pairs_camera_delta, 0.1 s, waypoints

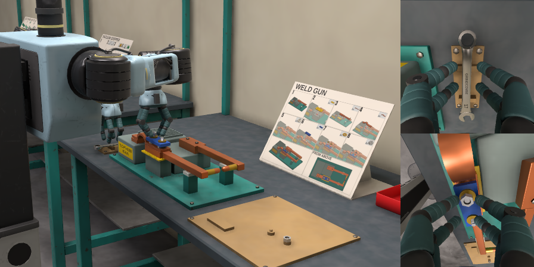R -143 -4 1762, 5 99 12, 93 -9 35, 22, tips 18 -19 131, 19 19 131, -19 19 131, -19 -18 131. L -323 14 2028, -1 96 27, -54 -23 81, 27, tips 19 22 131, 19 -22 131, -19 -22 131, -19 22 131. Base. Camera 611, 1 -96 -27

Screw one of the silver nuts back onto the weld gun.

R: position x=+10 y=-2 z=+7 rotation rx=+0.2 ry=-37.5 rz=-10.9 thumb thumb_x=+0 thumb_y=+0 thumb_z=+0 index index_x=+0 index_y=-1 index_z=+0 middle middle_x=+0 middle_y=+0 middle_z=+0 ring ring_x=+0 ring_y=+1 ring_z=+0 | L: position x=+0 y=-1 z=+0 rotation rx=+0.2 ry=+0.6 rz=-0.1 grip=+1 thumb thumb_x=+0 thumb_y=+0 thumb_z=+0 index index_x=+0 index_y=-1 index_z=+0 middle middle_x=+0 middle_y=-1 middle_z=+0 ring ring_x=+0 ring_y=+1 ring_z=+1 | base forward=+0 left=+0 turn_left=+0.0
